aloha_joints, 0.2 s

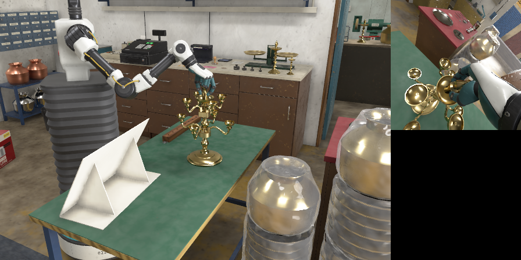R joints 39 28 91 13 -94 21, 562 -445 340, 1 1 -100, 89 -45 0, 21, tips 14 29 124, 24 66 126, 6 64 124, -10 42 56, -22 42 51. Torso joints 395. Base. Camera 199 -1879 740, 20 91 -37, 98 -22 -1
[0.673, 0.493, 1.585, 0.225, -1.645, 0.373, 0.22, 0.014, 0.029, 0.124, 0.024, 0.066, 0.126, 0.006, 0.064, 0.124, -0.010, 0.042, 0.056, -0.022, 0.042, 0.051, 0.395, 0.000, 0.000, 0.000]

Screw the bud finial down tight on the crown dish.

[0.750, 0.347, 1.464, -0.164, -1.734, 0.669, 0.07, 0.016, 0.040, 0.121, 0.023, 0.059, 0.124, 0.006, 0.061, 0.123, -0.011, 0.042, 0.057, -0.022, 0.042, 0.051, 0.395, 0.000, 0.000, 0.000]
